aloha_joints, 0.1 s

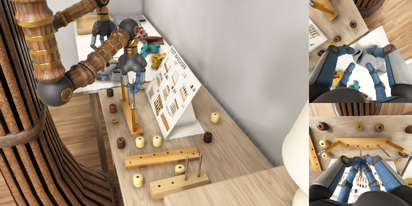R joints 3 -5 -46 110 -5 -107 -3, 375 60 168, 0 -2 -100, 71 70 -1, 2, tips 0 -10 179, 11 -1 179, 0 12 179, -10 0 179. L joints -10 -27 32 131 14 -108 -3, 307 407 214, 0 0 -100, -98 -21 0, 59, tips 0 39 179, 39 0 179, 0 -39 179, -39 0 179. Torso joints 626. Base. Camera 176 -1028 836, 22 80 -56, 96 -27 -2
[-0.171, -0.464, 0.559, 2.294, 0.252, -1.885, -0.046, 0.30, 0.000, 0.039, 0.179, 0.039, 0.000, 0.179, 0.000, -0.039, 0.179, -0.039, 0.000, 0.179, 0.045, -0.088, -0.800, 1.913, -0.086, -1.861, -0.051, 0.01, 0.000, -0.010, 0.179, 0.011, -0.001, 0.179, 0.000, 0.012, 0.179, -0.010, 0.000, 0.179, 0.626, 0.000, 0.000, 0.000]

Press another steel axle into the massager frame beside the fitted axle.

[-0.170, -0.466, 0.558, 2.295, 0.253, -1.884, -0.046, 0.30, 0.000, 0.039, 0.180, 0.039, 0.000, 0.179, 0.000, -0.039, 0.178, -0.039, 0.000, 0.178, 0.016, -0.035, -0.847, 1.832, -0.034, -1.809, 0.041, 0.00, 0.000, 0.002, 0.172, -0.007, 0.001, 0.168, 0.000, -0.007, 0.168, 0.008, 0.000, 0.168, 0.626, 0.000, 0.000, 0.000]
